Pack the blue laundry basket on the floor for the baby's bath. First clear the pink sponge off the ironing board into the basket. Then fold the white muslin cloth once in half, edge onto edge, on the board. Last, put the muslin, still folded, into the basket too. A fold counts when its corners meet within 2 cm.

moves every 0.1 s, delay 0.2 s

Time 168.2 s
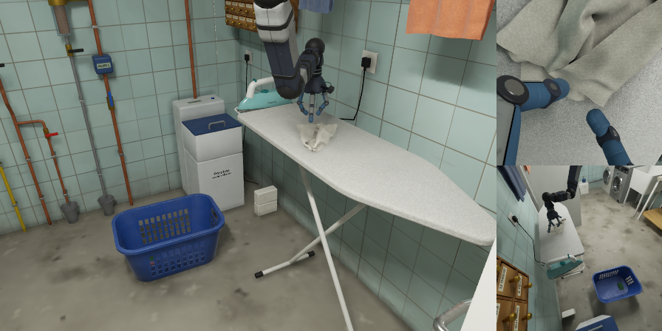C528 R564626601502600503401501516028t500476646i613500630m500521646r386500630e534581540

R501502505
R501500501500498500500
hold
R500500500
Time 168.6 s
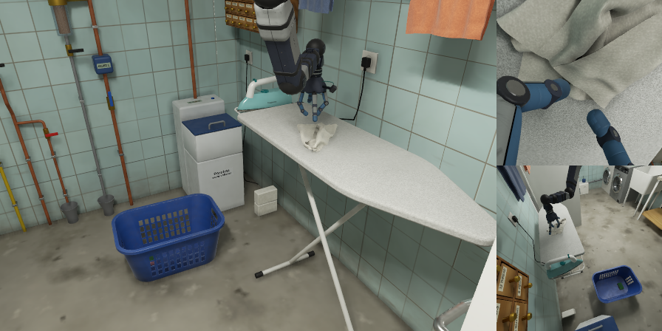C528 R564627603500600500400500505028t500477646i613500630m500522646r387500630e536578544

R499502500500499500500
R498510498500494500500
R497518497500489500500
R497519497500488500500
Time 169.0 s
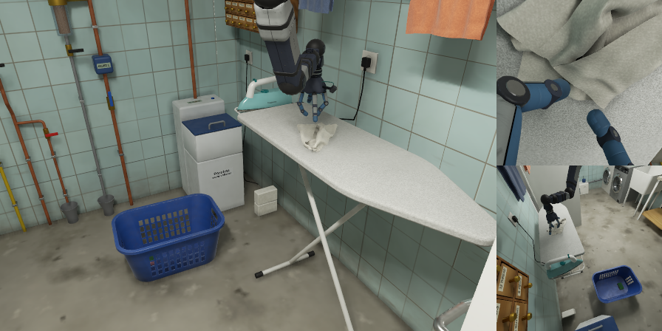C528 R564629603500600500400500501028t500477646i613500630m500522646r387500630e535579544

R497516499500491500500
R498512499500495500500
R499510499
R500510500
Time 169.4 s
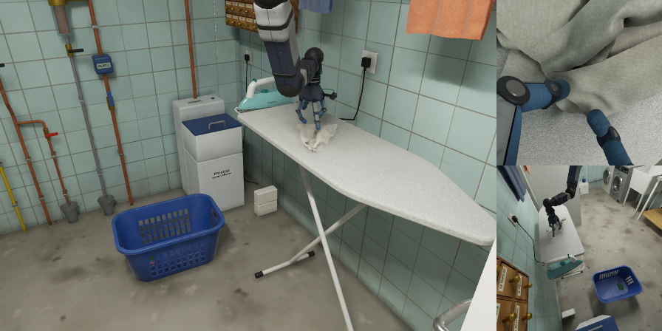C528 R563635602500600500401500488029t500477646i613500630m500522646r387500630e535580542

R500510500
R500510500
R500509500
hold
